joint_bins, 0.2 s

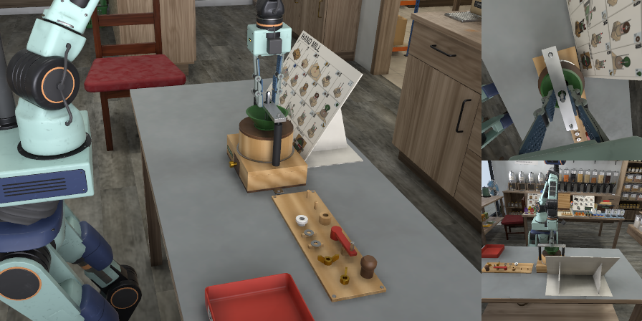R joints -34 32 -29 92 17 59 90, 546 122 1013, 2 0 -100, 100 0 2, 30. Torso joints 372. Base. Camera 141 -1052 1521, 24 84 -49, 96 -26 2

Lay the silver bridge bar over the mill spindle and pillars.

130 129 129 126 130 129 127 0 128 128 128 128
